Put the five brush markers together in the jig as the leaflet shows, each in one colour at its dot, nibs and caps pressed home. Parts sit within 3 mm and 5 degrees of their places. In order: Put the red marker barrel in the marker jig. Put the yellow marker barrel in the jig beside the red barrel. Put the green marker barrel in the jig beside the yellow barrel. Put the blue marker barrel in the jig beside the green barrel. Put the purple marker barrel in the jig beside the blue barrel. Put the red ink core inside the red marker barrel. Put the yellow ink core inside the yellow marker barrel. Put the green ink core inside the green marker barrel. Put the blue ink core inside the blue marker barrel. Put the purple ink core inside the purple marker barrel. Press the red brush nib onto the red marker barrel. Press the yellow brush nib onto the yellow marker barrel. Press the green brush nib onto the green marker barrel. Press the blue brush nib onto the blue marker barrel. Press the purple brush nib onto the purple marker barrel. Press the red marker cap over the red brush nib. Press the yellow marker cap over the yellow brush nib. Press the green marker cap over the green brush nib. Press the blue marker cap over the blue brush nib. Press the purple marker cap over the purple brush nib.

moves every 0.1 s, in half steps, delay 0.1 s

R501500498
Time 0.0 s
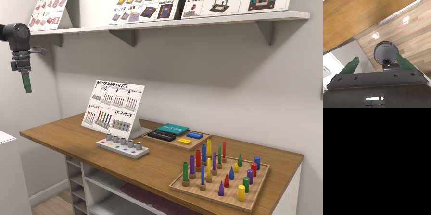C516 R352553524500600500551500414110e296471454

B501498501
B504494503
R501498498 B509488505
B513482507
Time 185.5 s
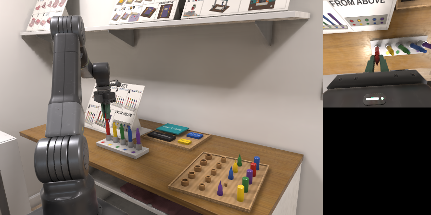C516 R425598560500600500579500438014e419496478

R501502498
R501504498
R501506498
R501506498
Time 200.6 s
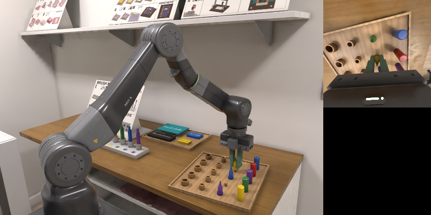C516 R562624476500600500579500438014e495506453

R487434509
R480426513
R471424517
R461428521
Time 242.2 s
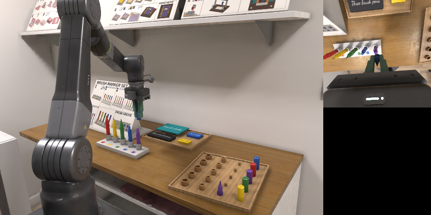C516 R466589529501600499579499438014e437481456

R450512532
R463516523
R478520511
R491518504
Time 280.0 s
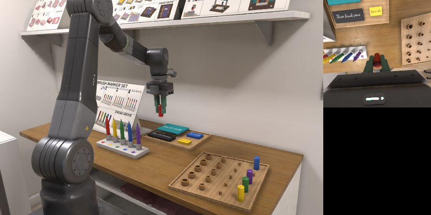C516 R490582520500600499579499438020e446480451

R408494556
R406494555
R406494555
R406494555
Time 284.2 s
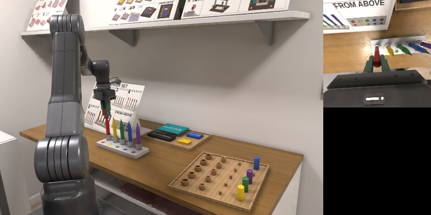C516 R425595560500600500579500438020e419495477

R501502496
R501504496
R501506496
R499506496
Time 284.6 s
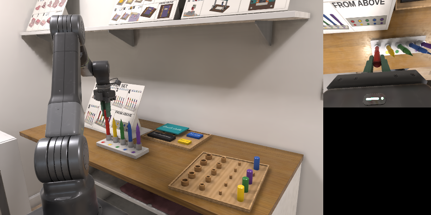C516 R425596560500600500579500438020e419495478

R501506496
R501506498
R501506498
R499506498
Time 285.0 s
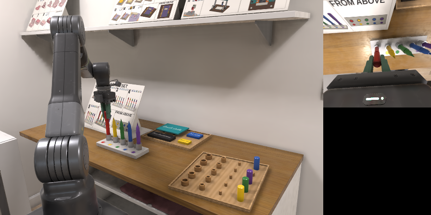C516 R425598560500600500579500438020e419496478

R499506498
R501506498
R501506496
hold
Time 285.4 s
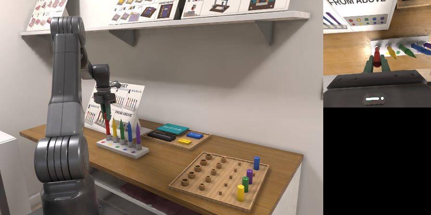C516 R424600560500600500579500438020e419497479

R501500498
R501502498
hold
R501502496
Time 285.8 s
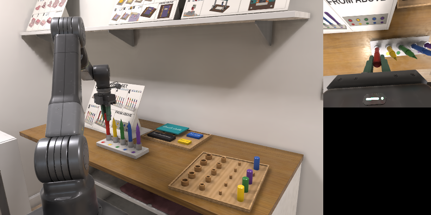C516 R425601560500600500579500438020e419497479

R501502498
hold
R501500498
R501502498
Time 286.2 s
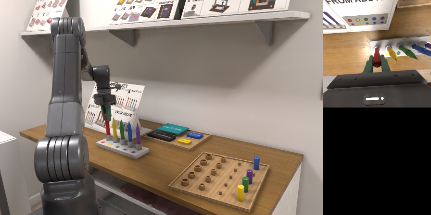C516 R425602560500600500579500438020e419497480

R501504498
hold
R499506496
R499508496
hold
R501510498
R501510498
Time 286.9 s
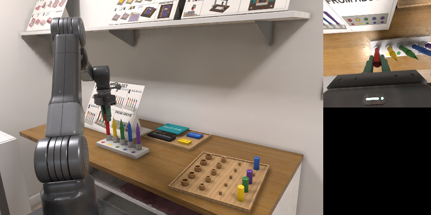C516 R424602560500600500579500438020e418497480

hold
R501512496
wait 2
R501506498
R501502498
R501498498
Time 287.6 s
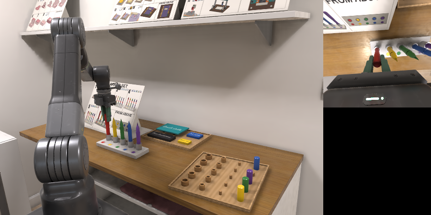C516 R424602560500600500579500438020e418497480

R501492496
R501490496
R501488496
R501492498
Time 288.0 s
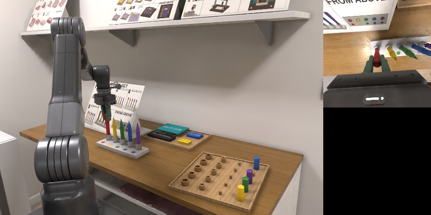C516 R425601560500600500579500438020e419497479

hold
hold
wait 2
R499500496
R499504496
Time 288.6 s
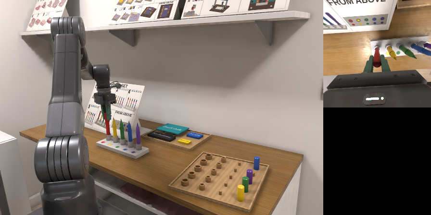C516 R425600560500600500579500438020e419497479

R501504498
R501504498
R501504498
R499504498
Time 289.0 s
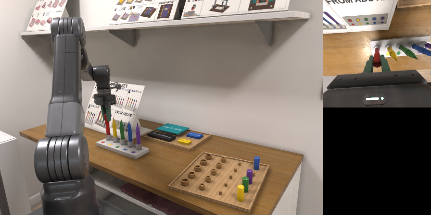C516 R425602560500600500579500438020e418497480

R499502498
R501498498
hold
hold
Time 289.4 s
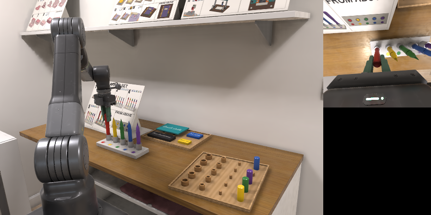C516 R424602560500600500579500438020e418497480

hold
hold
hold
R499498498500500500515
R499498498500500500513
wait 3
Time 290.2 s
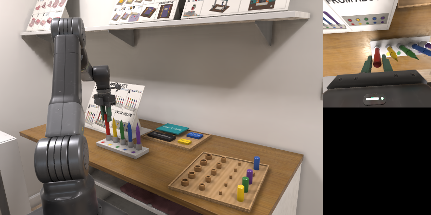C516 R424602560500600499579500438035e418497480

hold
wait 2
R501486496
R501472496
R501460496
